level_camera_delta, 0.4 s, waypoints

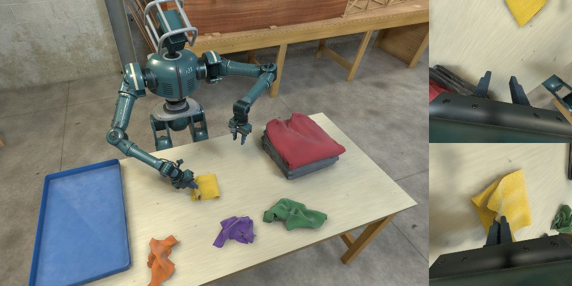R -100 1111 804, 60 80 8, 79 -61 9, 3. L 128 931 972, 0 100 1, -75 0 66, 40. Base. Camera 1938, 0 70 71, 100 0 0

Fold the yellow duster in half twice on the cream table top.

R498504499501499491497 L500500500 B500500500
